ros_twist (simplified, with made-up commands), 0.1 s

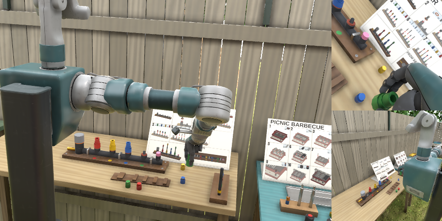R 411 -410 120, 0 0 -100, 94 35 0, 24, tips 15 26 124, 24 65 125, 7 65 125, -10 42 56, -22 42 51. Base. Camera -869 -568 745, 93 20 -30, 22 -97 5

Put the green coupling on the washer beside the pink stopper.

twist: {linear: {x: 0.035, y: 0.074, z: 0.001}, angular: {x: 0.01, y: 0.00, z: 0.66}}
gripper: {position: 0.010}
thumb: {thumb_x: 0.000, thumb_y: 0.000, thumb_z: 0.000}
index: {index_x: 0.000, index_y: 0.000, index_z: 0.000}
middle: {middle_x: 0.000, middle_y: 0.000, middle_z: 0.000}
ring: {ring_x: 0.000, ring_y: 0.000, ring_z: 0.000}
little: {little_x: 0.000, little_y: 0.000, little_z: 0.000}
cmd_vel: {linear: {x: 0.000, y: 0.000}, angular: {z: 0.00}}
